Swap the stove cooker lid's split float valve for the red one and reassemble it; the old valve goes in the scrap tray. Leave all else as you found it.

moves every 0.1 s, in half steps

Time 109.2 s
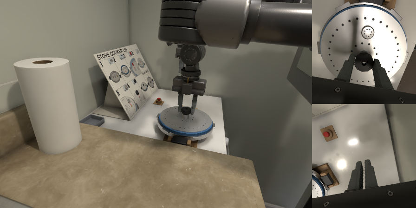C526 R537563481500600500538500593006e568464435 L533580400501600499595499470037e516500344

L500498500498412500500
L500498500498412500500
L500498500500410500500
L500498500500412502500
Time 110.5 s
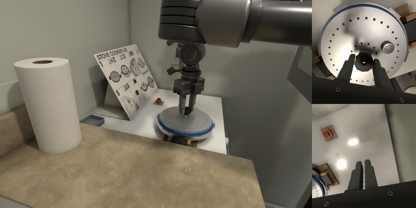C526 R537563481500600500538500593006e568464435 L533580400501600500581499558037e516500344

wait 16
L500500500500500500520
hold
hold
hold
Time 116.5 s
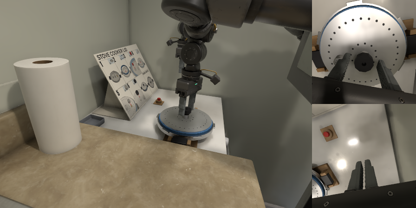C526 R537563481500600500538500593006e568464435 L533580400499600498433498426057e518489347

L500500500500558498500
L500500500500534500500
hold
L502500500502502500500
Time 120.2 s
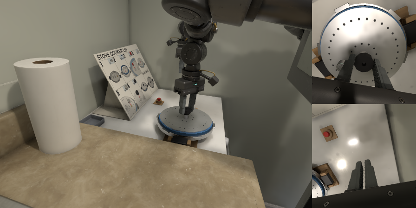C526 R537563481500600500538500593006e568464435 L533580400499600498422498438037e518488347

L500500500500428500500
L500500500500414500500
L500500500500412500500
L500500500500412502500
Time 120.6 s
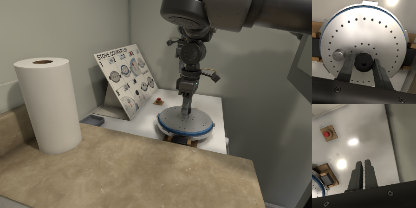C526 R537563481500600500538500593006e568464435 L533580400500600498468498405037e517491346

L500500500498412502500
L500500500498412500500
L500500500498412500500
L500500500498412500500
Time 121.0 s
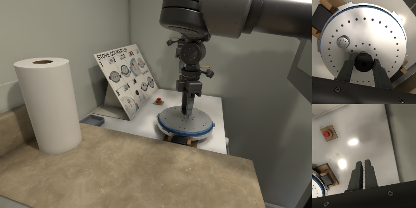C526 R537563481500600500538500593006e568464435 L533580400501600498527498404037e517495346

L500500498498412500500
L500500498498412500500
L500500498498412500500
L502500498498412500500
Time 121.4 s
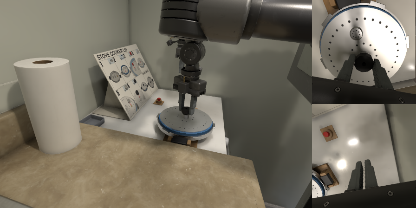C526 R537563481500600500538500593006e568464435 L533580400501600499576498435037e516498345

L502498498498410500500
L502498500498412500500
L502498500498412500500
L502498500498412500500
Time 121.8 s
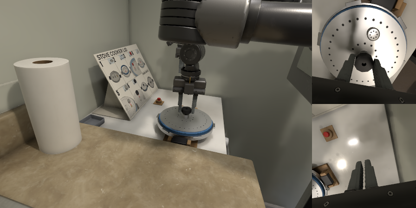C526 R537563481500600500538500593006e568464435 L533580400501600499599498490037e516500345

L502498500500412500500
L500498500500412500500
L500498500500412500500
L500498500500424500500
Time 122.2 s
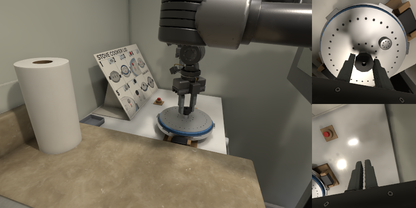C526 R537563481500600500538500593006e568464435 L533580400502600500588498547037e516501344

L500500500500454500500
hold
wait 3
L500498500
Le500488500
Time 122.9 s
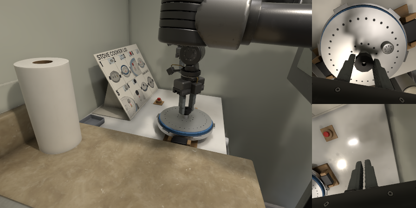C526 R537563481500600500538500593006e568464435 L533580400502600500581498558037e516501344

hold
L500500500
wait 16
L500500500500500500520
hold
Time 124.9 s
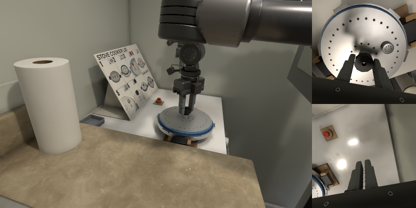C526 R537563481500600500538500593006e568464435 L533580400502600500581498558037e516500344

hold
hold
hold
hold
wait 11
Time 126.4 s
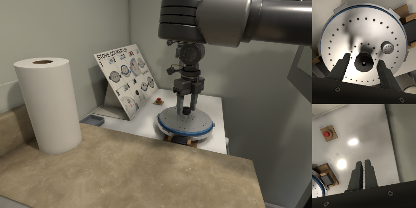C526 R537563481500600500538500593006e568464435 L533580400502600500581498558057e516500344

L500500500500512500500
L500500500500536500500
L502500500500556500500
L502498500500566500500
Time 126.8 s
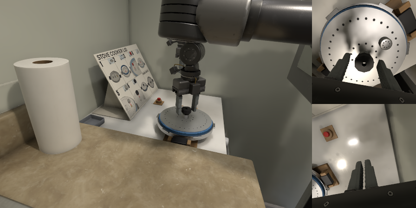C526 R537563481500600500538500593006e568464435 L533580400502600500594498535057e516499344

L502498500500570500500
L500500500500568500500
L500500500500568498500
L500500500500568498500
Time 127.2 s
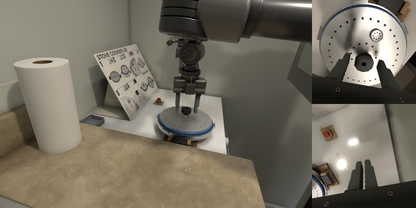C526 R537563481500600500538500593006e568464435 L533580400502600499599498489057e516497345

L500500500500568500500
L502500500502568500500
L502500500502568500500
L500498498500568500500
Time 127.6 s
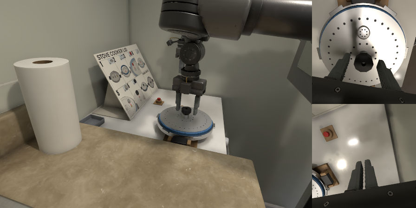C526 R537563481500600500538500593006e568464435 L533580400502600499584498446057e516496345

L500500498500570500500
L500500500500568500500
L500500500500568498500
L500498500500568500500
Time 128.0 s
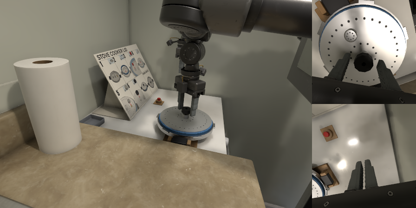C526 R537563481500600500538500593006e568464435 L533580400502600498551497414057e517494346

L500498500500568500500
L500500500500568500500
L500500500500568500500
L500500500502568500500
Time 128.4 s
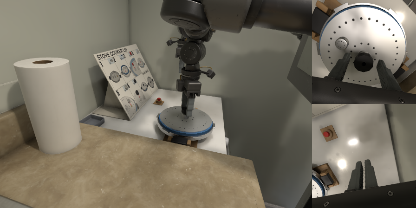C526 R537563481500600500538500593006e568464435 L533580400500600497506497400057e518492347

L500500500502568500500
L500500498500568498500
L500500500500568500500
L500500502500568500500
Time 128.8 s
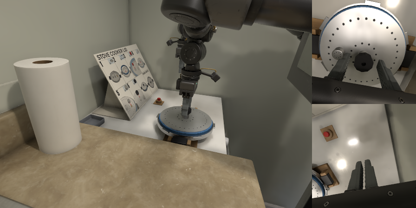C526 R537563481500600500538500593006e568464435 L533580400500600498461498408057e518490347

L502500500500568500500
L500500500500568500500
L500498500500568500500
L500498500500556500500
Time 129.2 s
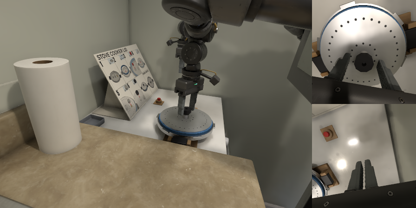C526 R537563481500600500538500593006e568464435 L533580400499600498424498435057e518488348

L500500500500532498500
hold
L500500500
hold
hold
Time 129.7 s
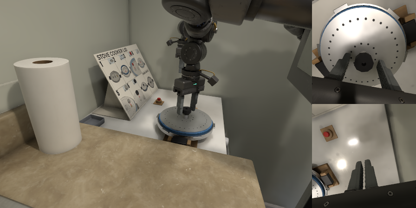C526 R537563481500600500538500593006e568464435 L533580400499600498419498442057e518488347

hold
hold
L500500500500500500493
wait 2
L502500500500500500493
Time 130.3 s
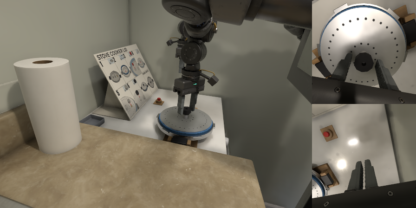C526 R537563481500600500538500593006e568464435 L533580400499600498419498442050e518488347

hold
L500500500500500500493
L500500500
L500500500500500500493
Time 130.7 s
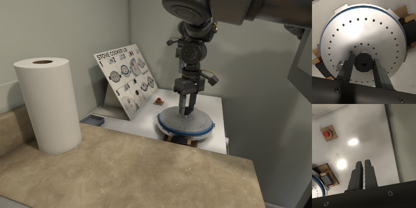C526 R537563481500600500538500593006e568464435 L533580400499600498419498442038e518488347

hold
L500500500500500500493
L500500500500500502504
hold
hold
L500500500500500500500
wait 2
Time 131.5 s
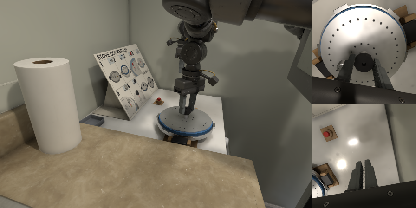C526 R537563481500600500538500593006e568464435 L533580400499600498419498442037e518488347

hold
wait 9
L500500500500486500500
L500500500500454500500
L500500500500426500500
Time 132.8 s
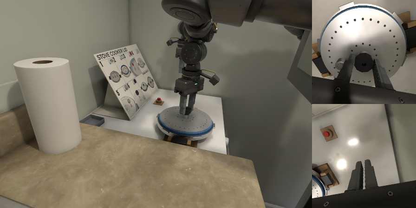C526 R537563481500600500538500593006e568464435 L533580400500600498431498428037e518488347

L500500500500412500500
L500500500500412500500
L500500500498412502500
L500500500498412502500
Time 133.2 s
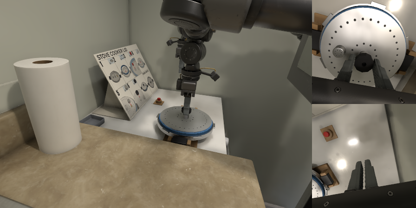C526 R537563481500600500538500593006e568464435 L533580400500600498483498401037e517492347

L500500500498412502500
L500500500498410500500
L500500500498410500500
L500498500498412500500
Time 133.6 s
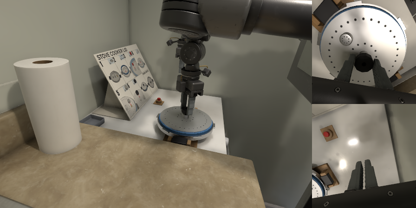C526 R537563481500600500538500593006e568464435 L533580400501600498542498409037e517495346

L500498500498412500500
L500498500498412500500
L500498500498412500500
L500498500498412500500
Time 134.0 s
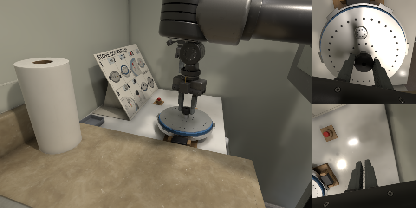C526 R537563481500600500538500593006e568464435 L533580400502600499586498449037e516499345

L502498500500412500500
L502498500500412500500
L502498500500412500500
L502498500500412500500
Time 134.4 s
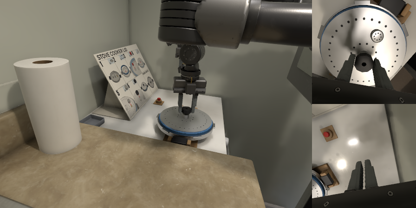C526 R537563481500600500538500593006e568464435 L533580400502600500600498506037e516500344

L500498500498412500500
L500498500498412500500
L502498500500426500500
L502498500500458502500
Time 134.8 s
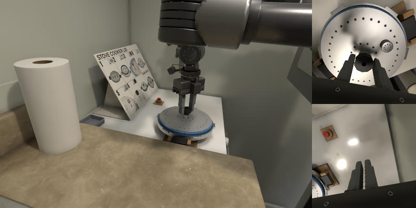C526 R537563481500600500538500593006e568464435 L533580400502600501583498556037e516501344

hold
L502500500500498500500
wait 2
L502498500
Le500490500
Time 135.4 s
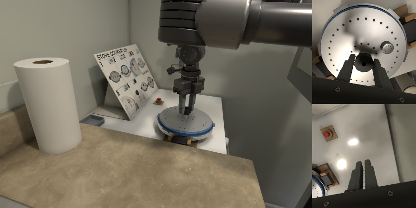C526 R537563481500600500538500593006e568464435 L533580400502600501581498558037e516501344

L502496500
L502500500
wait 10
L500500500
hold
hold
hold
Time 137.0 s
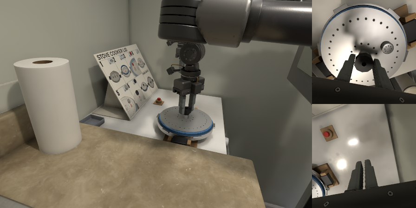C526 R537563481500600500538500593006e568464435 L533580400502600501581498558037e516500344

hold
hold
L500500500500500500520
hold
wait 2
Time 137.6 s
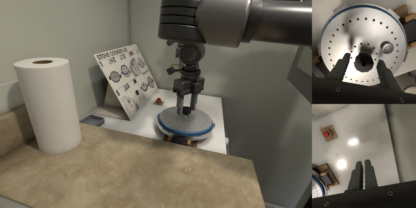C526 R537563481500600500538500593006e568464435 L533580400502600501581498558057e516500344

hold
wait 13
Le501490504
Re500500500 L500500500498500502500
Le504484507
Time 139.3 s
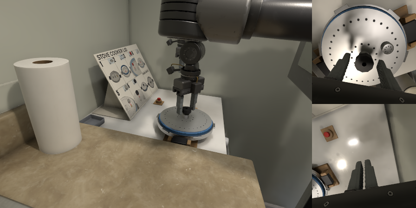C526 R537563481500600500538500593006e568463435 L533580400501600500581499558057e516498344

hold
hold
L502500498498500500500e503492503
hold
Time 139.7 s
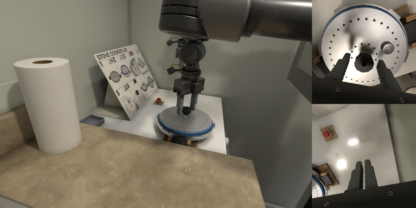C526 R537563481500600500538500593006e568464435 L533580400500600499581500558057e516497345

hold
hold
hold
L500500500500514500500
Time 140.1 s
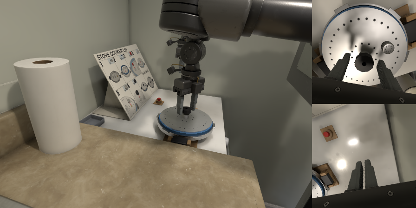C526 R537563481500600500538500593006e569465434 L533580400500600499582500558057e517496345

L500500500500538500500
L500500500500558500500
L502500500500568500500
L502500500502570500500
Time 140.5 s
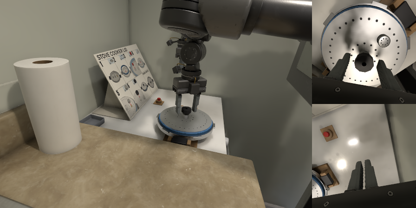C526 R537563481500600500538500593006e569465435 L533580400500600499597500522057e517495345

L502500500502570498500
L500500500500568498500
L500500500500566500500
L500500500500568500500
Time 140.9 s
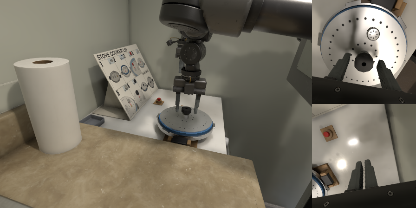C526 R537563481500600500538500593006e569465435 L533580400501600499597499476057e517493345

L500500500500568500500
L500498500500568500500
L500498500500568500500
L500498500500568500500
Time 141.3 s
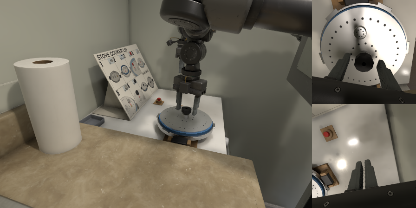C526 R537563481500600500538500593006e569465435 L533580400500600499576499435057e517492346

L500500500500568500500
L500500500502568500500
L500500500502568498500
L500500500500568498500
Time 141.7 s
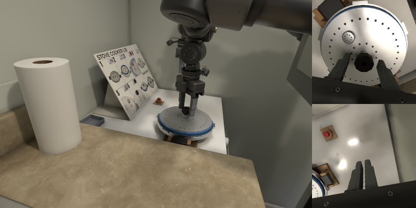C526 R537563481500600500538500593006e569465435 L533580400501600499539499408057e518490346

L500500500500568500500
L500500500500568500500
L500500500500568500500
L502500500500568500500
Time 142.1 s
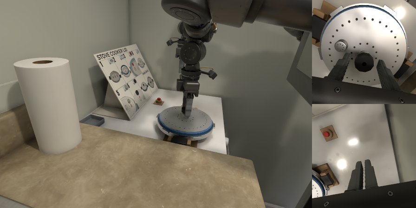C526 R537563481500600500538500593006e569465435 L533580400500600499494499400057e518488346

L502500500502568500500
L500500500502570500500
L498498498500568500500
L500498500500568500500
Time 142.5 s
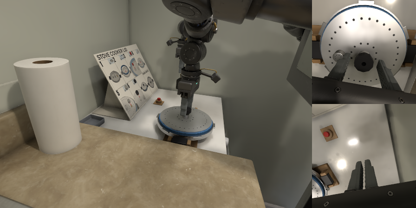C526 R537563481500600500538500593006e569465435 L533580400500600499449499414057e519486347

L500500500500568500500
L502500500500568498500
L502500500500554498500
L500500500500530500500
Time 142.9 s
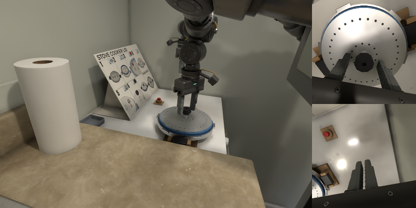C526 R537563481500600500538500593006e569465435 L533580400501600499420500441057e519485347

L500500500
hold
hold
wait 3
L500500498500500500493
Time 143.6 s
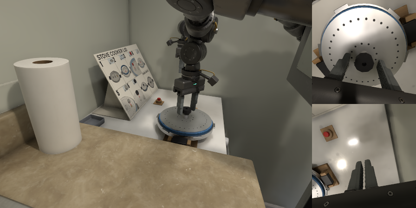C526 R537563481500600500538500593006e569465435 L533580400500600499419499442057e519484347

hold
hold
L500500500500500500493
hold
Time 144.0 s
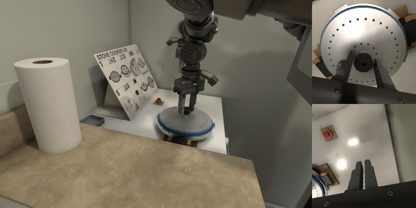C526 R537563481500600500538500593006e569465435 L533580400500600499419499442043e519484347

L500500500500500500493
hold
L500500500500500500493
hold
L500500500500500500493
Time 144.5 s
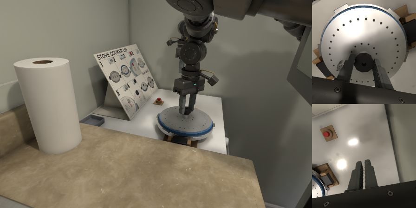C526 R537563481500600500538500593006e569465435 L533580400500600499418500442037e519485347

L500500500500500500504
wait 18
L500500500500482500500
L500498500500450500500
L500498500500424500500
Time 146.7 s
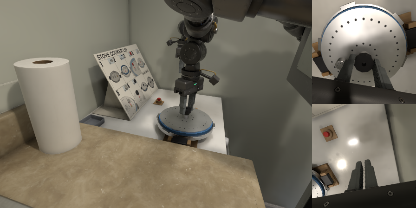C526 R537563481500600500538500593006e569465435 L533580400500600499432500427037e519485347

L500498500500414500500
L500498500500412500500
L500498500500412502500
L500498500500412502500
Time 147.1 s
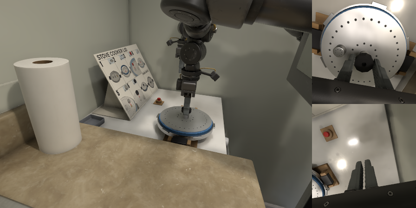C526 R537563481500600500538500593006e569465435 L533580400500600499485500401037e518489346

L500498500498410500500
L500498500498410500500
L500498500498412500500
L500498500498414500500
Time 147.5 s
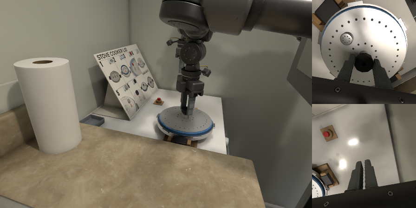C526 R537563481500600500538500593006e569465435 L533580400501600500543499410037e517493345

L502498498498412500500
L502498498498410500500
L502498498498412500500
L500498500498412500500
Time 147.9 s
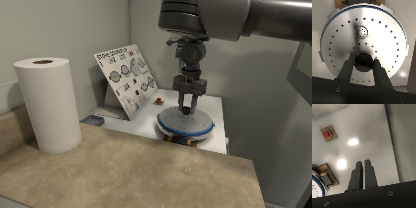C526 R537563481500600500538500593006e569465435 L533580400501600500587499450037e516496345

L500498500498412500500
L500498500498412500500
L500498500498412500500
L502498500500412500500
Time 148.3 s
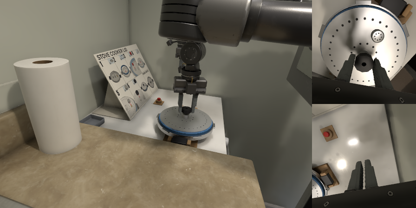C526 R537563481500600500538500593006e569465435 L533580400501600499600499507037e516499345

L502498500500412502500
L502498500500412502500
L502498500498430500500
L500498500498460500500
